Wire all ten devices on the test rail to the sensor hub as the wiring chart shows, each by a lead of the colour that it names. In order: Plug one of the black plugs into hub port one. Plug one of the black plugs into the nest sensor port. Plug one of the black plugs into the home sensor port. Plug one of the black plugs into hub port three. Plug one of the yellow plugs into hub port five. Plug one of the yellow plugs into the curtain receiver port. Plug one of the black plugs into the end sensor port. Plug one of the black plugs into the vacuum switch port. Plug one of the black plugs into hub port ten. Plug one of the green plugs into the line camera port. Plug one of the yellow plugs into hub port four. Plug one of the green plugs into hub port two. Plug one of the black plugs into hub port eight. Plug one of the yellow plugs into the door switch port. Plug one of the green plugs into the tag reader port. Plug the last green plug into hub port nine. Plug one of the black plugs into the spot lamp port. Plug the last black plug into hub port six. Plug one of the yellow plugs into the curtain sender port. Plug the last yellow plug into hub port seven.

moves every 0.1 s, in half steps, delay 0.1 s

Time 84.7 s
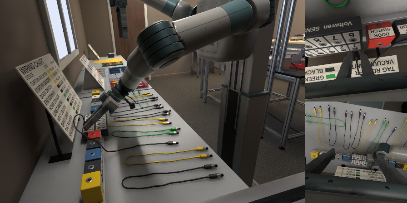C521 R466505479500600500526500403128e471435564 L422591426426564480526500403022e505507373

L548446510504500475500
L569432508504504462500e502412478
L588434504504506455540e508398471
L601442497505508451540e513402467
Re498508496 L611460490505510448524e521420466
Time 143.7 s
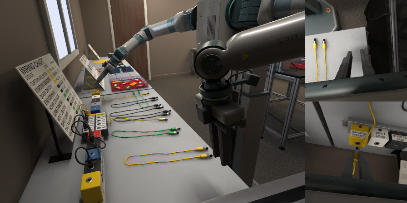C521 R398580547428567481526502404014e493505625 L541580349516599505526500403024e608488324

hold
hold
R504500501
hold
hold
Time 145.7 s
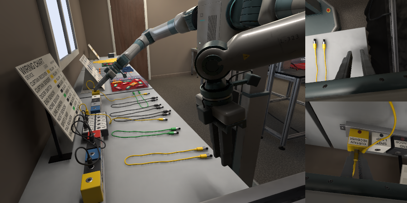C521 R398586547425563480526500404014e494509624 L541581349517599505526500403024e608488324

hold
hold
R500498500500500500510
R500498500500500500508
hold
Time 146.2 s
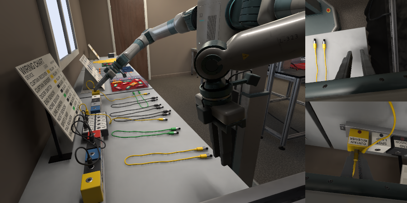C521 R398586547426564480526500404024e494509624 L541580349516599505526500403024e608488324

hold
R512486504501500496500
R527466508503500487500
R549446512507500475500
R572432515511500463500e502428517
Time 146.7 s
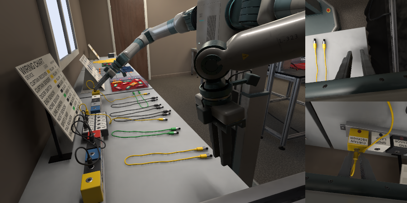C521 R400583548428567481526500404022e494505626 L541580349517599505526500403024e608488324

R594436512513498457540e503428515
R612448508514496453540e506436515
R625466505514496450540
R629480504515498448512
R630494502515498448500
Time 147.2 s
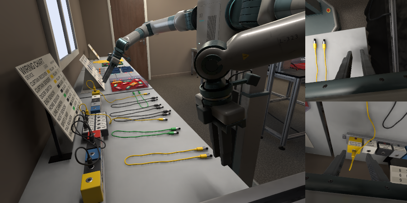C521 R419572550452586487527501404062e496493629 L541580349516599505526500403024e608488324

R630502502516498449500
R631510500516496449500
R630514499515496451500e478488483
R630520499514498450500
R627526499514498450500
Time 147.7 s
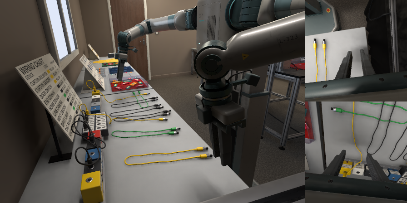C521 R446573550484599497530502405064e493491627 L541580349517599505526500403024e608488324

R627532499515498448500
R625536498516498449500
R624540497515498451500
R622544496515498451500
R618550498515498451500e462532458
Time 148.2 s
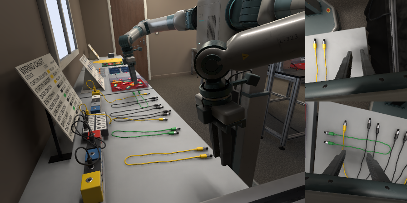C521 R471581550518598507532501405064e488494622 L541580349516599505526500403024e608488324

R615556498515498451500
R605560498515498451500
R592566498514498450500
R570564498511498456500
R546556500509498466500
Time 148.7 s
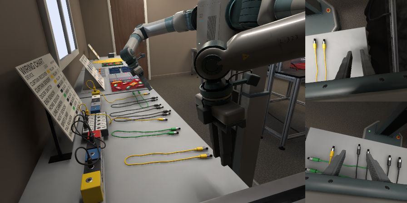C521 R492593550550585518533501406064e480504612 L541580349516599505526500403024e608488324

R524540501506498479500
R512522501503500490500
hold
hold
R502500501500500500500
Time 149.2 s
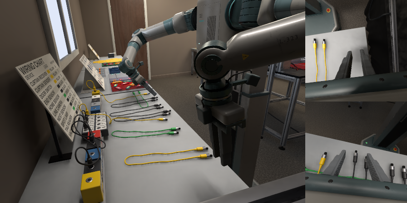C521 R497600550560577522534500406064e478509607 L541580349516599505526500403024e608488324

hold
R502502501500500500461
R502516501500498500500
R503532502
R503540502
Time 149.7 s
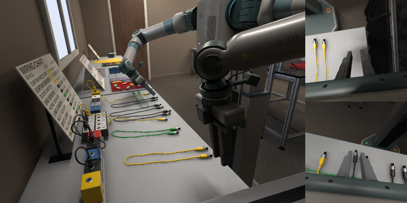C521 R497602550560577522534500406025e478510607 L541580349516599505526500403024e608488324

R503536502500498500500
R500526503
R502516501
R502508501
hold
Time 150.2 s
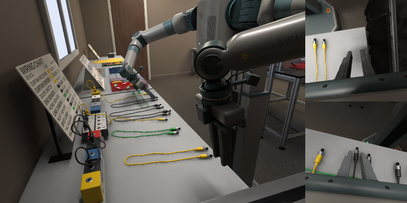C521 R497607550560576523535500406025e478513605 L541580349516599505526500403024e608488324

hold
R502500501500500500475
hold
hold
hold
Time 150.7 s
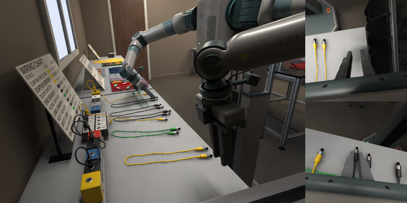C521 R497607550560576523535500406014e478514605 L541580349516599505526500403024e608488324

hold
hold
hold
hold
hold
